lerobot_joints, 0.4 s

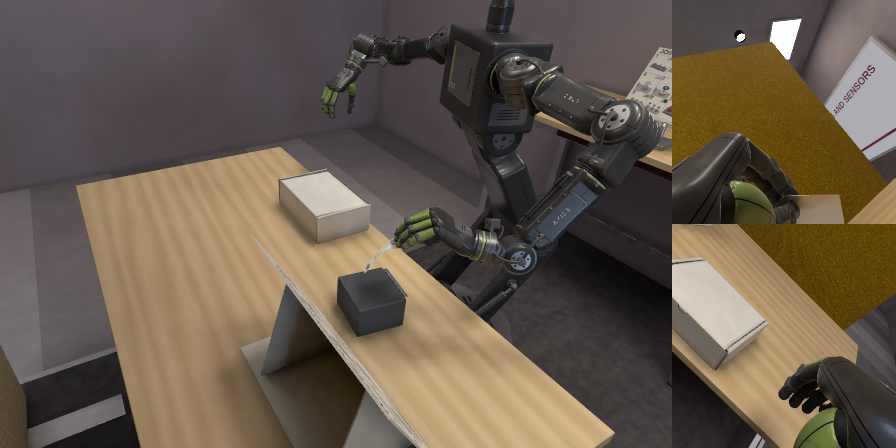R joints 34 70 -31 134 65 -69 24, 393 -229 216, 2 0 -100, 86 51 2, 59, tips 15 10 124, 21 84 125, 4 84 125, -12 85 122, -28 87 110. L joints 64 98 -115 93 64 65 17, 399 493 204, 84 -29 -46, -44 15 -89, 0, tips 15 -40 123, 21 -51 125, 4 -50 125, -13 -47 121, -28 -49 109. Torso joints 472. Base. Camera 678 1245 729, -16 -83 -53, -99 17 3
{"right_j1.pos": 33.5, "right_j2.pos": 69.7, "right_j3.pos": -31.1, "right_j4.pos": 133.7, "right_j5.pos": 65.0, "right_j6.pos": -69.3, "right_j7.pos": 23.8, "right_grip.pos": 62, "right_thumb_x.pos": 15.1, "right_thumb_y.pos": 9.7, "right_thumb_z.pos": 124.2, "right_index_x.pos": 21.1, "right_index_y.pos": 84.3, "right_index_z.pos": 125.0, "right_middle_x.pos": 4.4, "right_middle_y.pos": 83.9, "right_middle_z.pos": 125.1, "right_ring_x.pos": -12.3, "right_ring_y.pos": 84.9, "right_ring_z.pos": 121.7, "right_little_x.pos": -27.8, "right_little_y.pos": 87.1, "right_little_z.pos": 109.6, "left_j1.pos": 63.6, "left_j2.pos": 97.5, "left_j3.pos": -115.5, "left_j4.pos": 92.6, "left_j5.pos": 64.2, "left_j6.pos": 65.0, "left_j7.pos": 17.1, "left_grip.pos": 0, "left_thumb_x.pos": 15.1, "left_thumb_y.pos": -39.9, "left_thumb_z.pos": 123.3, "left_index_x.pos": 20.6, "left_index_y.pos": -51.5, "left_index_z.pos": 124.7, "left_middle_x.pos": 3.9, "left_middle_y.pos": -50.4, "left_middle_z.pos": 124.8, "left_ring_x.pos": -12.5, "left_ring_y.pos": -46.8, "left_ring_z.pos": 121.2, "left_little_x.pos": -27.9, "left_little_y.pos": -48.9, "left_little_z.pos": 109.3, "t1.pos": 472.2, "forward.pos": 0.0, "left.pos": 0.0, "turn_left.pos": 0.0}

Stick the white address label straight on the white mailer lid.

{"right_j1.pos": 42.7, "right_j2.pos": 55.3, "right_j3.pos": -37.5, "right_j4.pos": 120.9, "right_j5.pos": 68.0, "right_j6.pos": -73.4, "right_j7.pos": 7.0, "right_grip.pos": 28, "right_thumb_x.pos": 15.1, "right_thumb_y.pos": 26.7, "right_thumb_z.pos": 124.3, "right_index_x.pos": 21.1, "right_index_y.pos": 66.6, "right_index_z.pos": 125.1, "right_middle_x.pos": 4.4, "right_middle_y.pos": 66.0, "right_middle_z.pos": 125.2, "right_ring_x.pos": -12.3, "right_ring_y.pos": 67.0, "right_ring_z.pos": 121.8, "right_little_x.pos": -27.6, "right_little_y.pos": 72.0, "right_little_z.pos": 108.9, "left_j1.pos": 64.1, "left_j2.pos": 96.0, "left_j3.pos": -115.2, "left_j4.pos": 108.7, "left_j5.pos": 81.3, "left_j6.pos": 57.3, "left_j7.pos": -0.3, "left_grip.pos": 0, "left_thumb_x.pos": 15.4, "left_thumb_y.pos": -41.3, "left_thumb_z.pos": 123.3, "left_index_x.pos": 21.2, "left_index_y.pos": -50.3, "left_index_z.pos": 124.5, "left_middle_x.pos": 4.0, "left_middle_y.pos": -50.3, "left_middle_z.pos": 124.2, "left_ring_x.pos": -12.1, "left_ring_y.pos": -47.3, "left_ring_z.pos": 121.2, "left_little_x.pos": -27.8, "left_little_y.pos": -49.8, "left_little_z.pos": 109.3, "t1.pos": 472.2, "forward.pos": 0.0, "left.pos": 0.0, "turn_left.pos": 0.0}
